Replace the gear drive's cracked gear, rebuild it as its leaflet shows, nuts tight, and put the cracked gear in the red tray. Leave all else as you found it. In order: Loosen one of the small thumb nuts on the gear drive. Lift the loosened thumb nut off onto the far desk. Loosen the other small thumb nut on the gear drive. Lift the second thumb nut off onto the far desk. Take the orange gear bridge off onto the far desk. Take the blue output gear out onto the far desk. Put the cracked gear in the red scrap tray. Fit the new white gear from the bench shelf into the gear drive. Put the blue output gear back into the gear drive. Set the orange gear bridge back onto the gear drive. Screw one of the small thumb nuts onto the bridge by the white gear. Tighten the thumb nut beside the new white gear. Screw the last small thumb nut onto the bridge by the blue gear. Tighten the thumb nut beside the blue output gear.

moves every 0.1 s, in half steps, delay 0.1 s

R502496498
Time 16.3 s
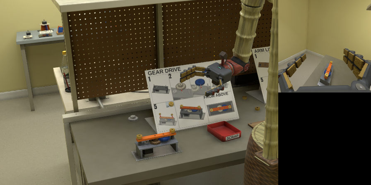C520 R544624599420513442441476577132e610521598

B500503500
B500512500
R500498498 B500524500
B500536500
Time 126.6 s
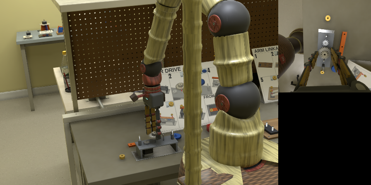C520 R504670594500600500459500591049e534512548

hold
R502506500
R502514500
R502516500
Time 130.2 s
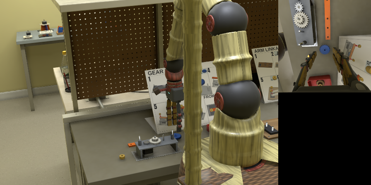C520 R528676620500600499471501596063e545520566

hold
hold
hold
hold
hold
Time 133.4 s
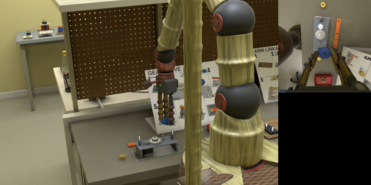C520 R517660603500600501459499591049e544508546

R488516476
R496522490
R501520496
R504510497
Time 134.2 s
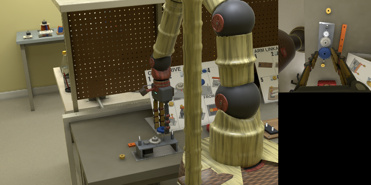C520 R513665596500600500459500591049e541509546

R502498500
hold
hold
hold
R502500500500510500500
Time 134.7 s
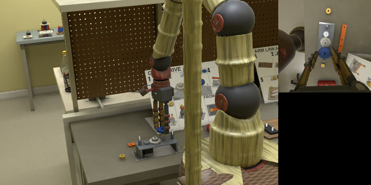C520 R513665596500600500459500591049e541509546

R502504500500520500500
R504506499500518500500
R504506499500512500500
R504506499
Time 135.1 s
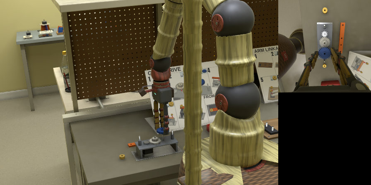C520 R513667596500600500469500595049e540510547

R502506498
R502504498
R502500500
hold
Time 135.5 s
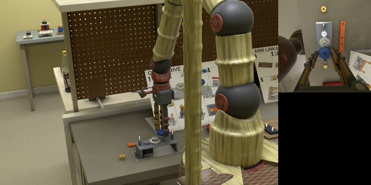C520 R513668596500600500471500596049e539511548

hold
R502504500
R502512500
R502516500
R502516500
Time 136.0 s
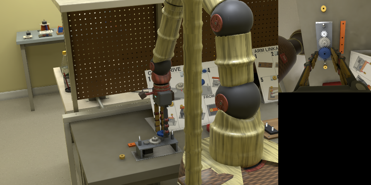C520 R513670596500600500471500596049e539512549

R502516498
R502516498
R502508500
hold
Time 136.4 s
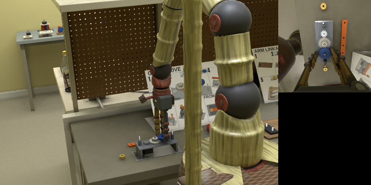C520 R513674596500600500471500596049e537514552

hold
R502496500500500500514
hold
hold
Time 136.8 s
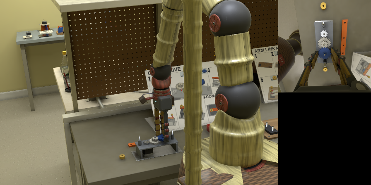C520 R513674596500600499471501596049e537514552

hold
hold
hold
hold
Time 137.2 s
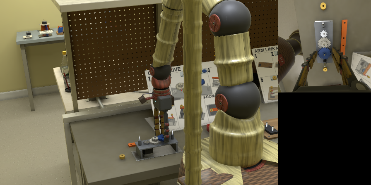C520 R513674596500600500471500596063e537514552

Re492496510
hold
hold
hold
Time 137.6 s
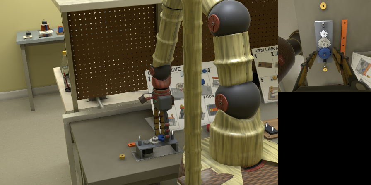C520 R513674596500600500471500596063e537514552

hold
R502478498500500500473
R500458500
R495446507
R485448519
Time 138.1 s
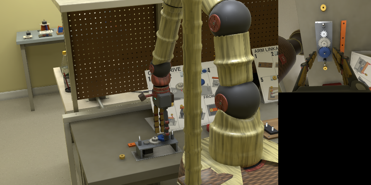C520 R513670596500600500471500596063e538512550

R465466541500500500500
R446486560
R439504568
R440514565
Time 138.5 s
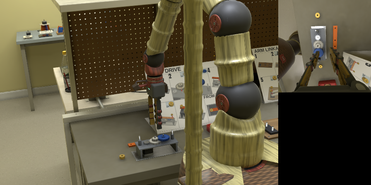C520 R505663604500600500471500596037e537511550

R461532541
R483548519
R497546505
R502536500
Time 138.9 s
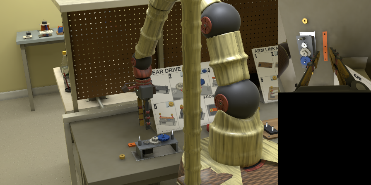C520 R495670615501600499471501596036e529519560

R504528497
R504522497
hold
R504500499
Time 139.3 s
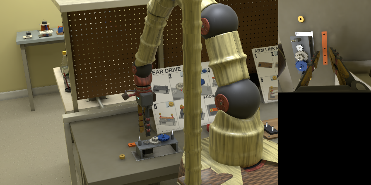C520 R495677615500600500471501596036e527524563

hold
hold
hold
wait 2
R502514500
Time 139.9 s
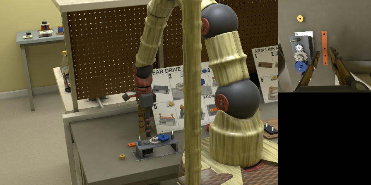C520 R495678615500600500471500596036e527524563

R502528500
R502534500
R500528500
R502524498
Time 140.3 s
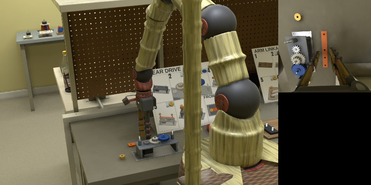C520 R495683615500600500471500596036e525527566

R504520497500500500478
R504512497
R502502500
R502500500
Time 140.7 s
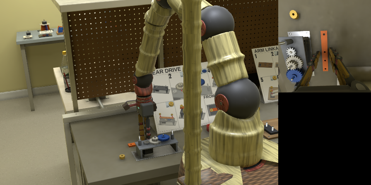C520 R495688615500600499471501596036e524530568

hold
R502500498500500500500
hold
R504498497
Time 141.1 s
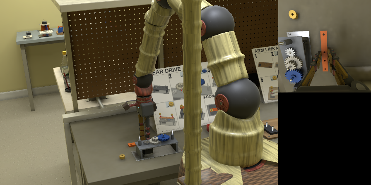C520 R495688615500600500471500596022e524530568

hold
hold
R504498499500500500490
hold
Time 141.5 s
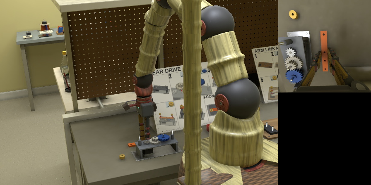C520 R495688615500600500471500596021e524530568

hold
R502498498
R502494498
R502476500
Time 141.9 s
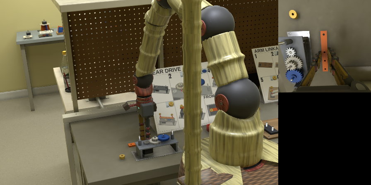C520 R495688615500600500471500596021e524530568

R502454500
R502430500
R502414498
R505404493
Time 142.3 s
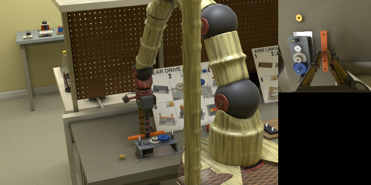C520 R495677615500600501471499596021e527525564

R513410480
R525434455
R537462431
R538484424
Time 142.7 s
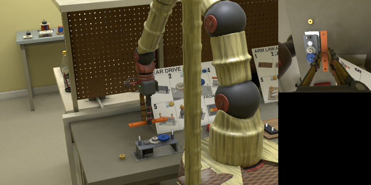C520 R499662608500600501471499596021e533513552

R531492434
R524502453
R517508471
R509516484
